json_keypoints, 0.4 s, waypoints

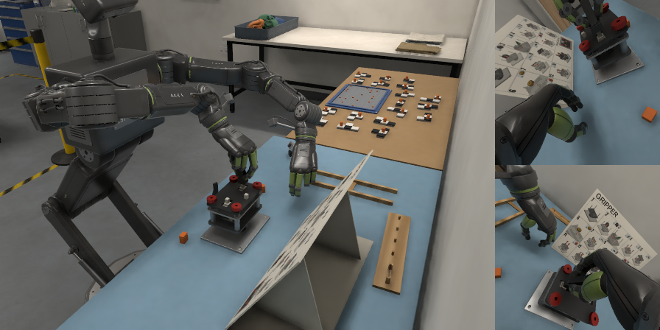R 494 -15 161, 4 -2 -100, 100 -1 4, 10, tips 15 33 125, 23 58 125, 7 58 126, -10 43 56, -22 42 51. L 593 127 61, 0 0 -100, -30 95 0, 29, tips 15 -25 124, 23 -69 125, 7 -70 126, -10 -40 66, -22 -39 60. Base. Camera 930 -748 673, -43 75 -50, 87 49 -2
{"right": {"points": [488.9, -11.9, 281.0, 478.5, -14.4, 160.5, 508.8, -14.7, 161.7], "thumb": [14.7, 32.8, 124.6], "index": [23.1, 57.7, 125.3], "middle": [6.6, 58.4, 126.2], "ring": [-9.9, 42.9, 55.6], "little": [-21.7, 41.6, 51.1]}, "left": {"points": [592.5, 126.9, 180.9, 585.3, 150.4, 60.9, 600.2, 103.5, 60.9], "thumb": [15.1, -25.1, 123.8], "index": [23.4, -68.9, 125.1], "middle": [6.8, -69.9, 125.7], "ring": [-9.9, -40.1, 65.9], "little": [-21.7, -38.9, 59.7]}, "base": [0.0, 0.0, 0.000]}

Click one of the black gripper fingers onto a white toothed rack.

{"right": {"points": [485.9, -11.2, 280.8, 482.0, -13.9, 160.4, 501.9, -13.8, 161.4], "thumb": [14.9, 42.0, 122.2], "index": [22.6, 54.2, 124.2], "middle": [6.1, 50.6, 122.7], "ring": [-10.0, 43.1, 55.1], "little": [-21.3, 41.6, 51.2]}, "left": {"points": [592.5, 126.9, 180.8, 585.3, 150.4, 60.9, 600.2, 103.6, 60.8], "thumb": [15.3, -25.4, 123.8], "index": [23.4, -68.6, 125.1], "middle": [6.7, -70.5, 125.7], "ring": [-9.9, -40.2, 65.1], "little": [-21.3, -39.4, 59.4]}}
